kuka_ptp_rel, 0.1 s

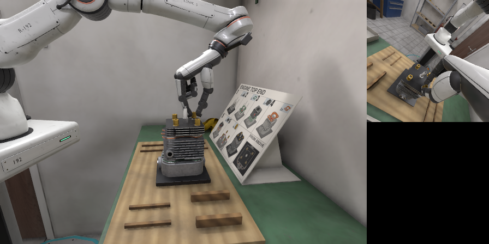R joints -20 51 52 -117 -150 64, 606 185 1008, 0 -1 -100, -95 -31 0, 1, tips 21 49 176, 23 79 178, 9 64 89, -14 61 79, -31 59 72. Torso joints 548. Base. Camera 686 -410 1144, -18 94 -28, 98 18 -1

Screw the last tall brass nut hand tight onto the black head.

GRIP(0.2)
